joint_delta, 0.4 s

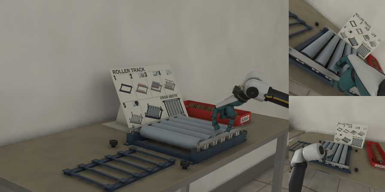R joints 2 39 108 25 -72 28, 459 -422 96, 1 2 -100, 96 -27 0, 33, tips 15 22 124, 24 70 125, 6 71 126, -10 41 62, -22 39 56. Torso joints 428. Base. Camera 90 1221 532, 39 -90 -19, -91 -40 5

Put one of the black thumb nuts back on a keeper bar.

R524503537520451472499t500501500i499501500m500500500r500500503l501499503 B500500500
